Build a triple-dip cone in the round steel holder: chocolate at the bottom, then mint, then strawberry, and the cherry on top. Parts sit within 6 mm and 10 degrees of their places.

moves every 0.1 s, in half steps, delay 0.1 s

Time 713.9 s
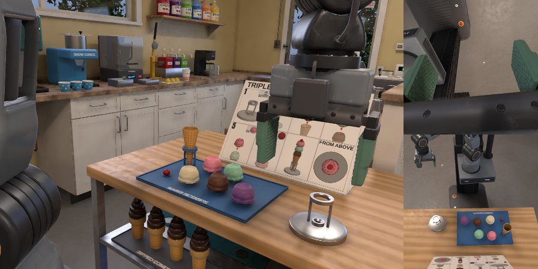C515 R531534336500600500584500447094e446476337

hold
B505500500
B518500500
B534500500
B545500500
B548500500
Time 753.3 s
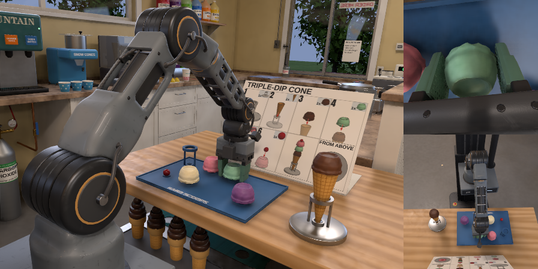C515 R524590464500600500584500446057e483497404

R500466500
R500456500
R502446499
R504440494
R510436486
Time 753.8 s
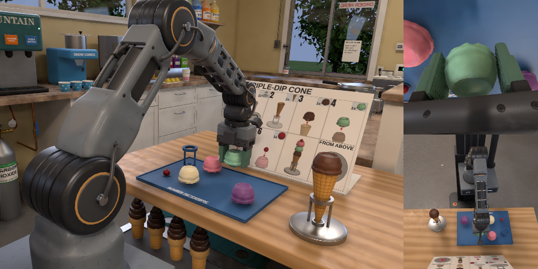C515 R524579463500600500584500446057e480493401

R515436477
R520438469
R526444460
R530450454
R531454452
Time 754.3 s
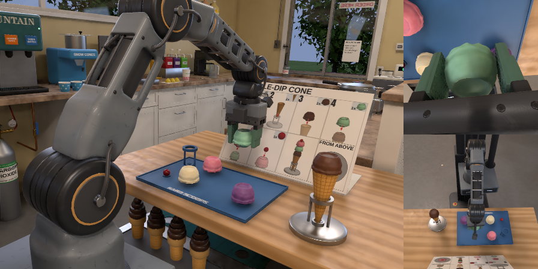C515 R529562455500600500584500446057e478488393

R533458451
R535460450
R537462450
R535462450
R535462450
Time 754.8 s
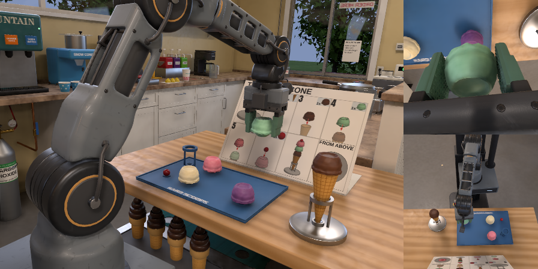C515 R539551442500600500584500446057e478484385

R535462450
R536466448
R537472445
R540478442
R539486440
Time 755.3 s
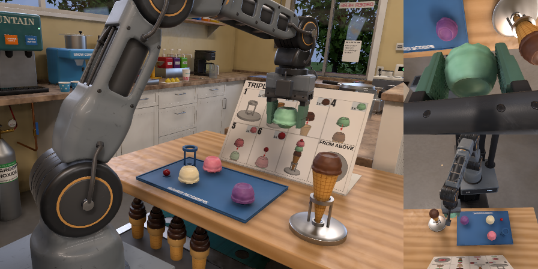C515 R549542427500600500584500446057e479483380

R542494441
R542498441
R541500444
R536502448
R529508457
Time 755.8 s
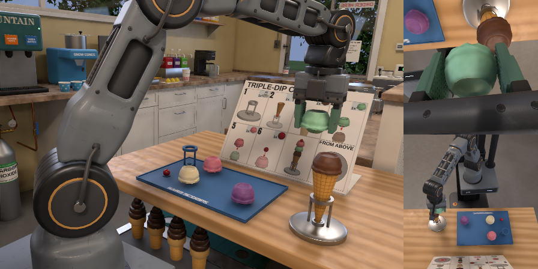C515 R560540411500600500584500446057e483484376

R524516467
R516522481
R509522490
R503518497
R501510497
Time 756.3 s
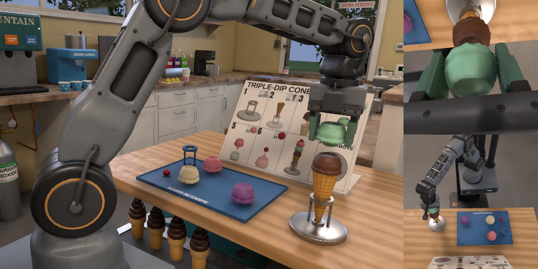C515 R565545405500600500584500446057e486485374

R500504500
hold
R500500500
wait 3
R500502500
R500504500
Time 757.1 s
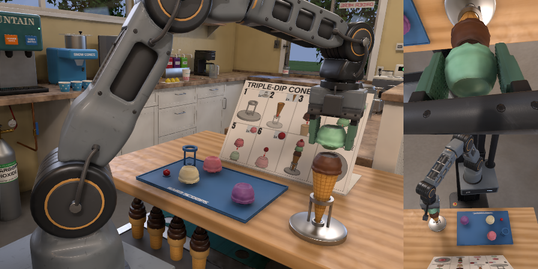C515 R565546404500600500584500446057e486485374

R500506500
R501508502
R501508502
R500508500
R499506498
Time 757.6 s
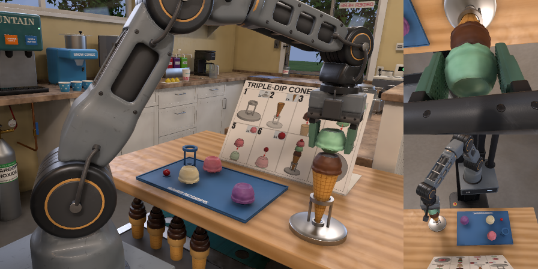C515 R565548405500600500584500446057e487485374

R499504498
hold
R500500500
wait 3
R499502503
hold
R501504502
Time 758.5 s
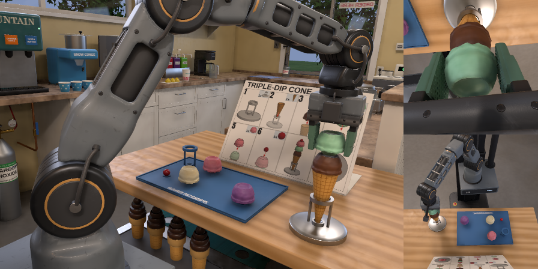C515 R565549404500600500584500446057e487485374

R501504502
hold
hold
R499502498
hold
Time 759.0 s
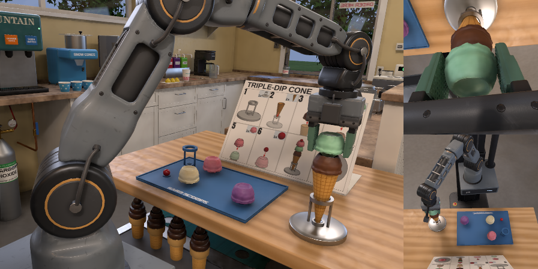C515 R565550405500600500584500446057e487485374

R500502500
R501502502
R501504502
hold
R500500500
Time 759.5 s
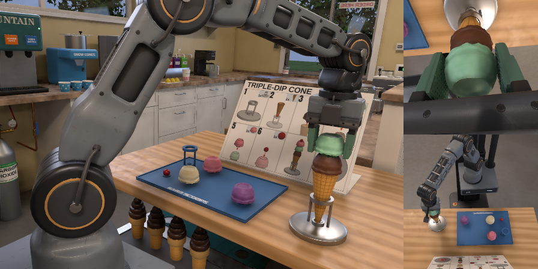C515 R565551405500600500584500446057e487485375

hold
hold
hold
hold
hold
R500500500500500500513
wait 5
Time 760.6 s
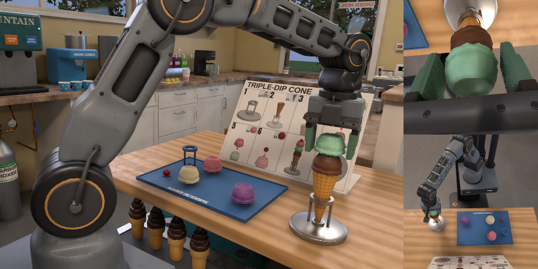C515 R565551405500600500584500446070e487485375

hold
hold
R500494500
R500488500
R500480500
R500472500
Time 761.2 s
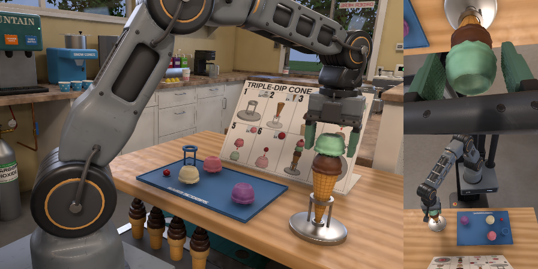C515 R565549405500600500584500446070e487485374

R499462498
R497452499
R494442507
R489442517
R474466538
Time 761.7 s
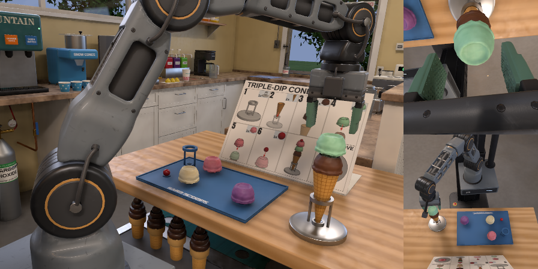C515 R564536406500600500584500446070e485484374

R459494556
R452510565
R452514565
R451514563
R451516562
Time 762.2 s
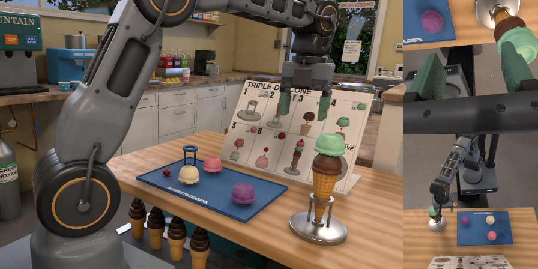C515 R552536421500600499584499446070e480483377

R453516563
R454516565
R452516565
R451516563
R453514563
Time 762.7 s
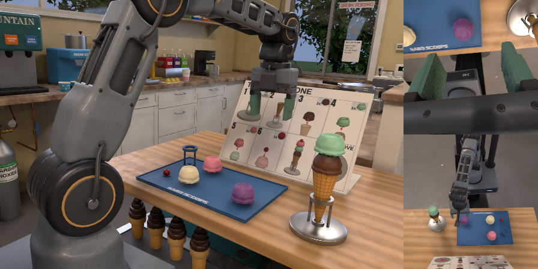C515 R539540439501600499584499446070e477483382

R454514565
R455520566
R455526566
R455530562
R456534558
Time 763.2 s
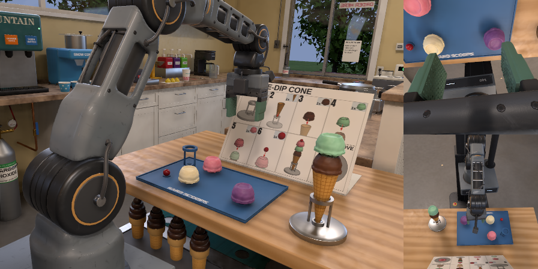C515 R526546457500600499584499446070e475485390

R455540556
R456544553
R458548552
R459552550
R467558542
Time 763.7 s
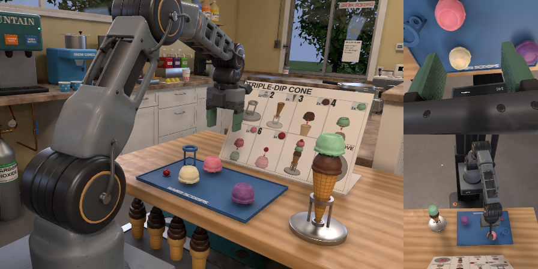C515 R514558472500600499584499446070e474489399

R478560532
R487558518
R494554507
R498544501
R500534500
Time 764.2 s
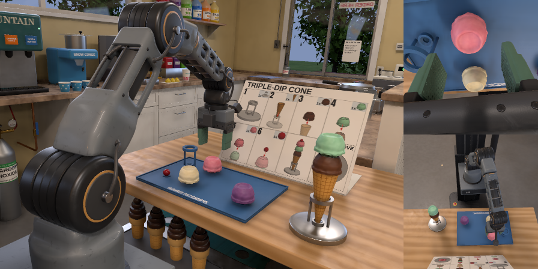C515 R510574478500600499584499446070e474494406

R500520500
R497512499
hold
R500502500
hold
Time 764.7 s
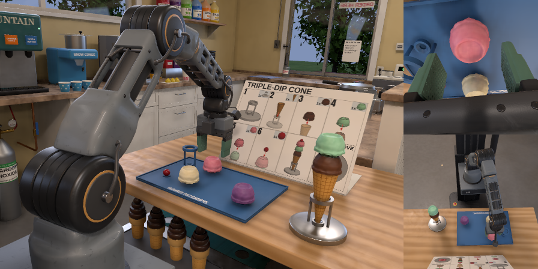C515 R509578478500600500584500446070e475496408

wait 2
R500504500
R500508500
R500512500
R498516501
R497520503
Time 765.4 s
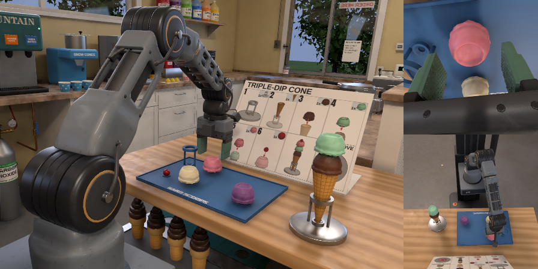C515 R509580478500600500584500446070e475496408

R499524503
R500524500
R501524497
R499524498
R499522498
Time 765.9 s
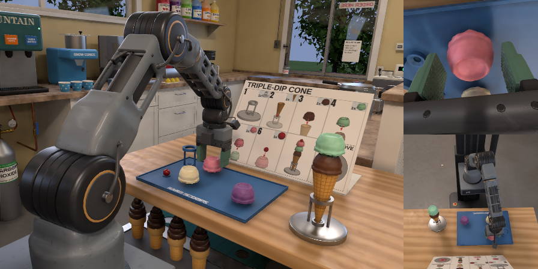C515 R509587478500600500584500446070e476498410

R500518500
R502516499
R502514499
R502508499
R500504500
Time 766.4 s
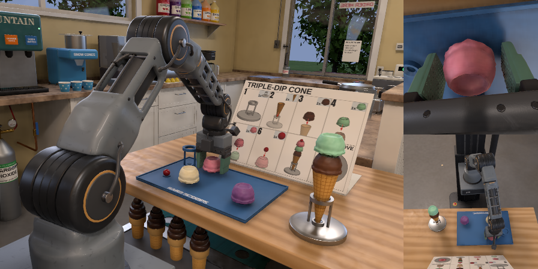C515 R509591478500600500584500446070e477500411

hold
hold
hold
R500500500500500500497
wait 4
R500500500500500500497
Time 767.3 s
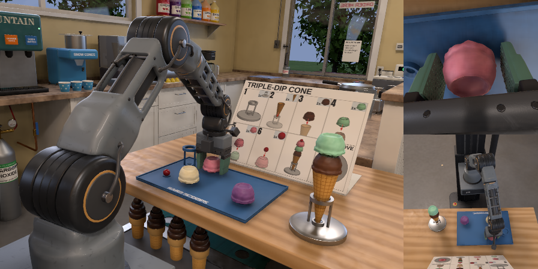C515 R509592478500600500584500446067e477500412

hold
R500500500500500500497
hold
R500500500500500500497
hold
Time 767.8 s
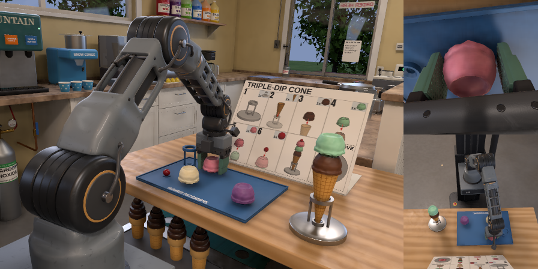C515 R509592478500600500584500446061e477500412

R500498500500500500497
hold
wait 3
R500496500
R500492500
R500482500
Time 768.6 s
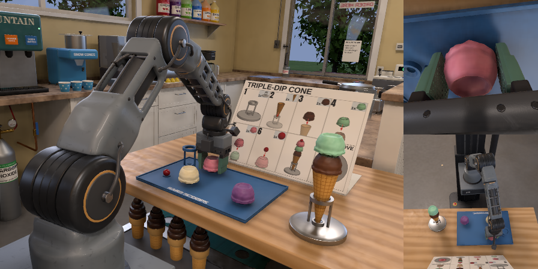C515 R509591478500600500584500446058e477500412

R500474500
R500464500
R500454500
R499444498
R502438495
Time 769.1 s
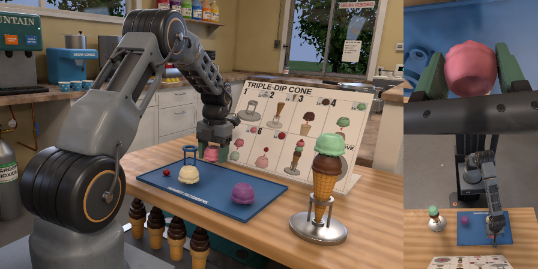C515 R509581478500600500584500446058e476497409

R509432490
R514428482
R523432470
R530440461
R534450453
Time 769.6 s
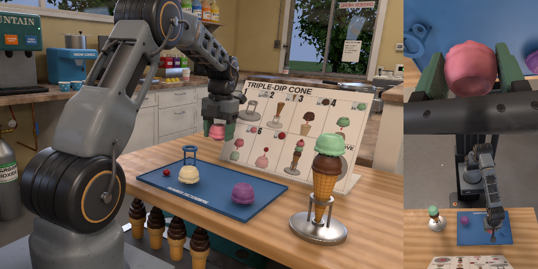C515 R513563473500600500584500446058e474491402

R536456448
R539460445
R541460446
R540462446
R540462446
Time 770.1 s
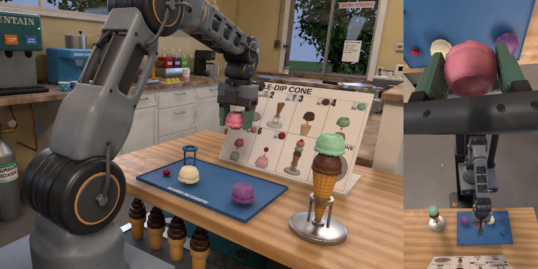C515 R524551458500600500584500446058e474486392

R540460446
R542458448
R541458446
R541460446
R542460448500500500500
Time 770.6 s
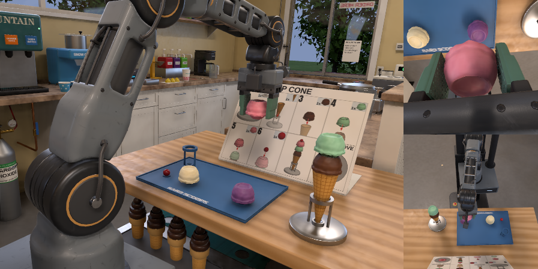C515 R535540443500600500584500446058e475483384

R542464448
R543470445
R544474441
R544478441
R546484440
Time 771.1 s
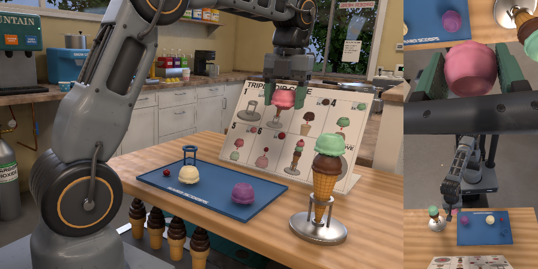C515 R547531428500600500584500446058e477482379

R548492439
R548500439
R544502442
R540502446
R534508455
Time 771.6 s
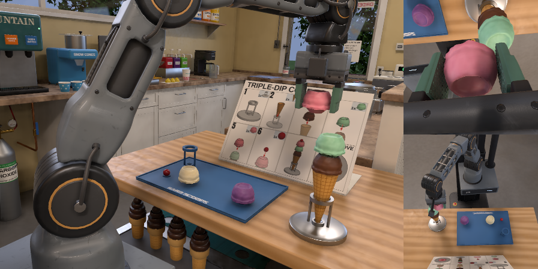C515 R559530411500600500584500446058e482483375

R528516466
R517522478
R508524488
R503518497
R502512499
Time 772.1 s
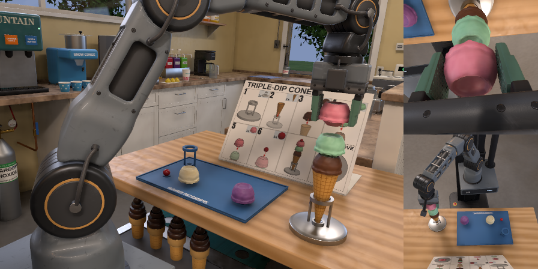C515 R565535404500600500584500446058e486485374

hold
hold
hold
R500500500
R500504500
R500508500
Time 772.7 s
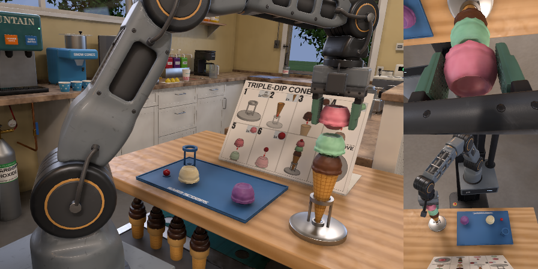C515 R565536404500600500584500446058e486485374

R500508500
R500506500
R500506500
R500508500
R500508500
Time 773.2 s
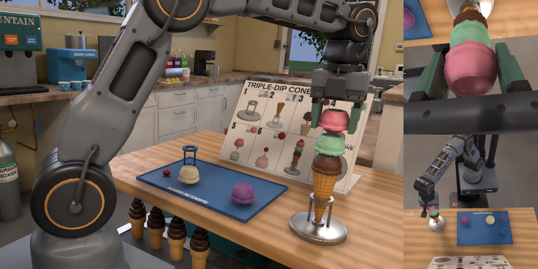C515 R565538404500600500584500446058e486485374

R498506501
R498504501
R500502500
hold
R502502499
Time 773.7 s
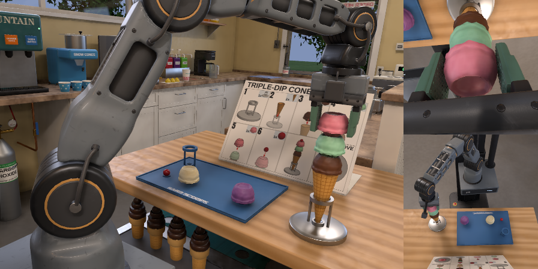C515 R565540404500600500584500446058e486485374

R500502500
R500502500
hold
R500502500
hold
R498502501
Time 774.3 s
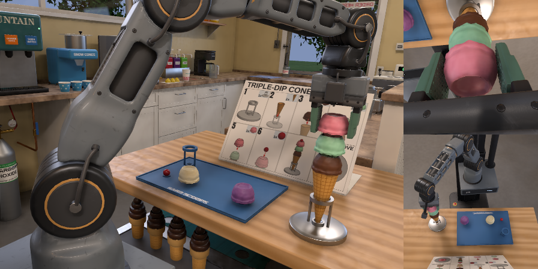C515 R565540404500600500584500446058e486485374

hold
R500502500
R500504500
R500500500
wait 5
R500500500500500500514
hold
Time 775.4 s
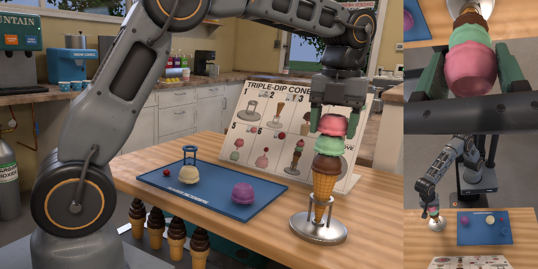C515 R565541404500600500584500446058e486485374

hold
hold
hold
hold
hold
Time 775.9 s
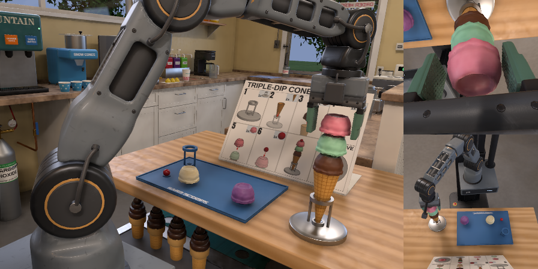C515 R565541404500600500584500446072e486485374

R500496500
R500490500
R502480499
R502470499
R502460499
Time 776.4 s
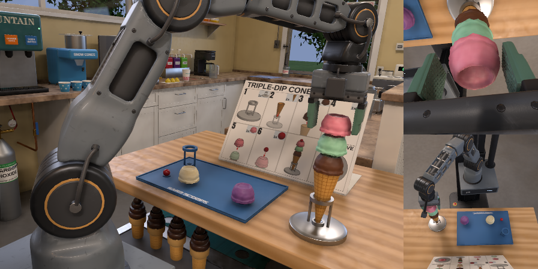C515 R565537404500600500584500446072e486485374

R499452498
R494442502
R485440510
R461462528
R439490542
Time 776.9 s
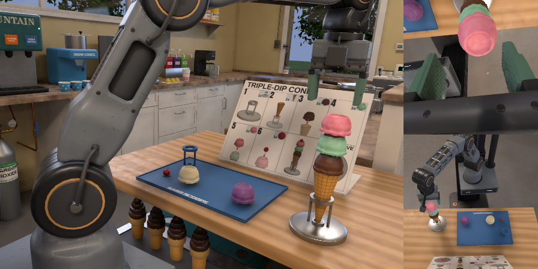C515 R563523406500600500584500446072e485484374

R429508548
R430514548
R432516547
R432518547501500502503
R432524547
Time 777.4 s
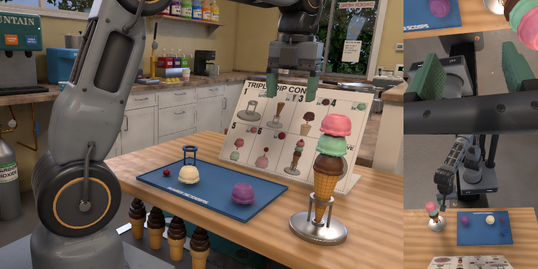C515 R544526419500600500584500446072e473480374

R434530546500500500497
R433534544
R433534544500500500497
R436534546
R435536548501500502497
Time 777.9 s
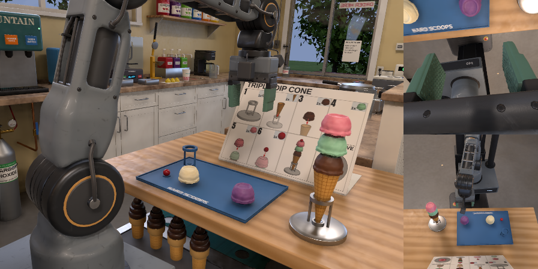C515 R525535432501600499584499446069e465478373

R435538548501500502497
R435538544503500501497
R437538543
R437536543
R436538546500500500497
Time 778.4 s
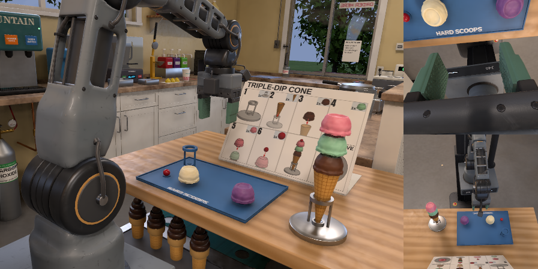C515 R507545444500600500584500446066e462478375

R436538546500498500497
R438538545
R438540545
R438540545501500502497
R440540544501500502497
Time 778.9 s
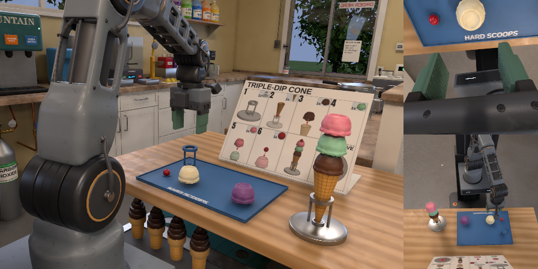C515 R490556457500600500585499447066e461479381

R442546539
R445554536
R459560526
R475562518500500500497
R491558510
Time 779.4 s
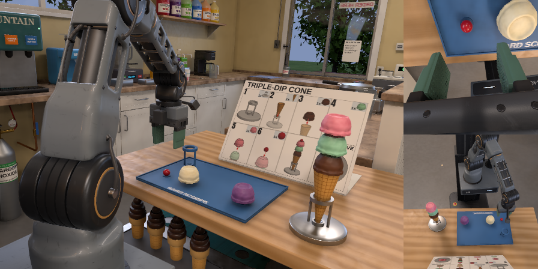C515 R476571466500600500585500447058e459482391

R498552505500500500497
R501542502
R502532499501500502497
R501522497
R502514499502500499497
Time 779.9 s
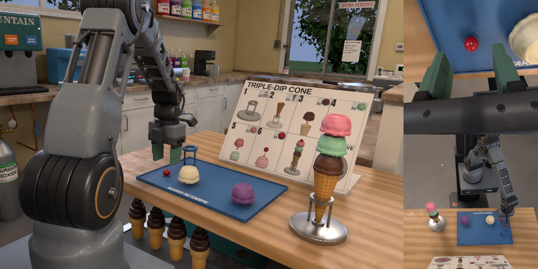C515 R475583467500600499585500447052e460486398

hold
R500500500500500500497
hold
R500500500500500500497
hold
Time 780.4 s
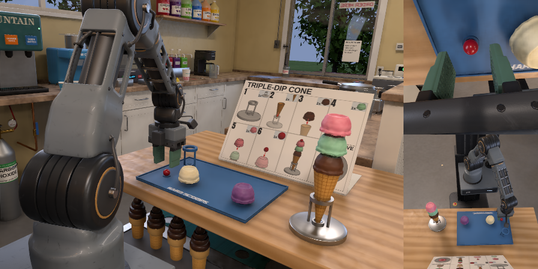C515 R475584467500600500585500447043e461486399

R500502500500500500497
R498504501
R498508501
R501512502
R501516502
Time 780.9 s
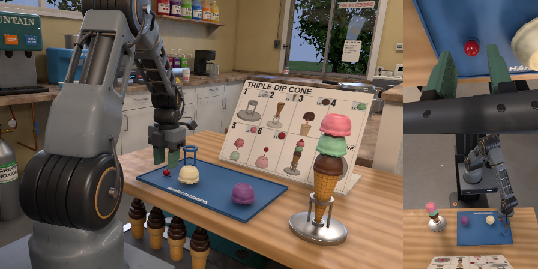C515 R475585467500600500585500447040e461486399

R500518500500500500497
R500518500
R500518500
R500516500
R500512500
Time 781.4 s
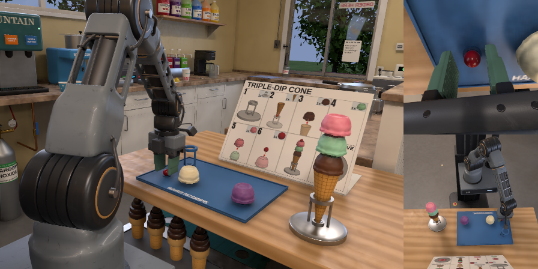C515 R475590467500600500585500447037e461488402

R500508500
R500504500500500500503
hold
hold
R500500500500500500497
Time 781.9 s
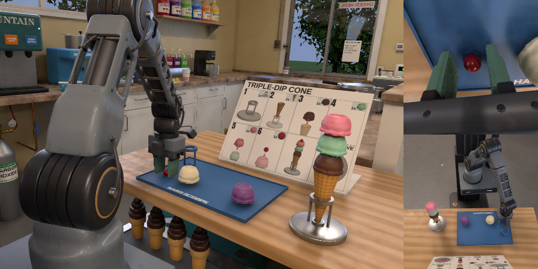C515 R475592467500600500585500447040e461489403

hold
hold
hold
hold
R500500500500500500497
hold
